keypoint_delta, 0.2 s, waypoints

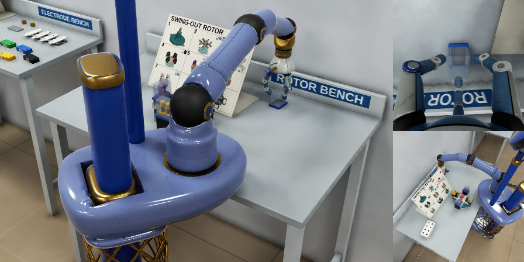R 308 888 1687, 0 100 1, -33 -1 94, 55, tips 0 -36 146, 31 17 146, -31 18 146. Base. Camera 943, 0 53 85, 100 1 0

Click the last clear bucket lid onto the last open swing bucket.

R500500500498500507502500493t500504500i496498500m502499500 B500500500
